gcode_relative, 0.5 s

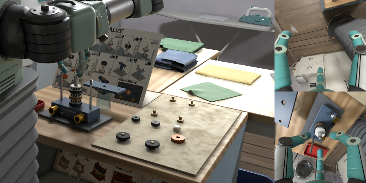R 516 -138 1035, 0 0 -100, -92 38 0, 53, tips 0 -34 147, 30 17 147, -30 17 147. L 360 276 1176, 0 0 -100, 0 -100 0, 142, tips 0 82 147, 71 -41 147, -71 -41 147. Base. Camera -762 -519 1429, 94 12 -33, 15 -99 7

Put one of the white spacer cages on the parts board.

T1 G91 G1 X-0.1 Y-1.2 Z-32.7 A0.0 B0.0 C0.0 S49.7
T1 M100 (thumb) 0.0 2.0 0.0
T1 M100 (index) -1.4 -0.9 0.1
T1 M100 (middle) 1.1 -0.9 0.1
